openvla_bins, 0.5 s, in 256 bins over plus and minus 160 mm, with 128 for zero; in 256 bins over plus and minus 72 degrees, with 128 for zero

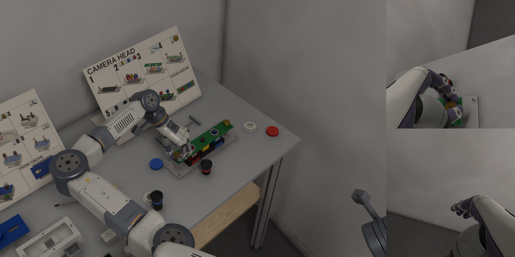R 434 292 866, 0 70 72, 95 -21 21, 96, tips 15 -12 123, 21 106 124, 4 106 125, -13 107 122, -28 104 102. L -56 91 1332, 0 70 71, -93 -25 25, 8, tips 22 -37 123, 23 -57 124, 7 -64 125, -10 -42 56, -22 -42 51. Base. Camera 1097, 0 -70 -72

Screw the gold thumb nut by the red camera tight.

128 128 128 128 128 128 255 128 128 128 128 128 128 128 128 128 128 128 128 128 128 128 128 127 128 128 128 128 127 129 155 131 129 105 130 129 105 131 129 129 131 127 129 131 128 128 128
